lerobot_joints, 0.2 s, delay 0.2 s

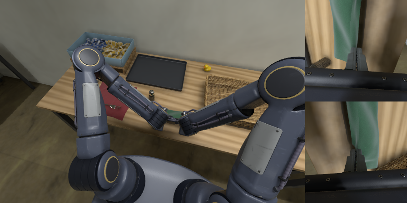R joints -22 45 7 130 -109 37 39, 402 -61 40, 47 -2 -88, 88 0 47, 2. L joints 12 57 45 132 -114 65 26, 395 62 40, 47 -2 -88, -88 0 -47, 2. Torso joints 568. Base. Head 15 55. Camera 43 19 711, 55 15 -82, 26 -97 0
{"right_j1.pos": -22.2, "right_j2.pos": 44.7, "right_j3.pos": 7.0, "right_j4.pos": 129.9, "right_j5.pos": -109.1, "right_j6.pos": 36.8, "right_j7.pos": 39.1, "right_grip.pos": 2, "left_j1.pos": 12.2, "left_j2.pos": 57.2, "left_j3.pos": 45.5, "left_j4.pos": 131.7, "left_j5.pos": -113.7, "left_j6.pos": 64.8, "left_j7.pos": 26.1, "left_grip.pos": 1, "t1.pos": 568.4, "forward.pos": 0.0, "left.pos": 0.0, "turn_left.pos": 0.0, "pan.pos": 15.1, "tilt.pos": 55.0}

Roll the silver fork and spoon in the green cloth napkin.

{"right_j1.pos": -22.1, "right_j2.pos": 45.1, "right_j3.pos": 7.2, "right_j4.pos": 130.4, "right_j5.pos": -110.1, "right_j6.pos": 37.3, "right_j7.pos": 40.4, "right_grip.pos": 0, "left_j1.pos": 12.1, "left_j2.pos": 57.5, "left_j3.pos": 45.3, "left_j4.pos": 132.3, "left_j5.pos": -114.2, "left_j6.pos": 65.1, "left_j7.pos": 26.9, "left_grip.pos": 0, "t1.pos": 568.4, "forward.pos": 0.0, "left.pos": 0.1, "turn_left.pos": 0.0, "pan.pos": 15.2, "tilt.pos": 54.9}
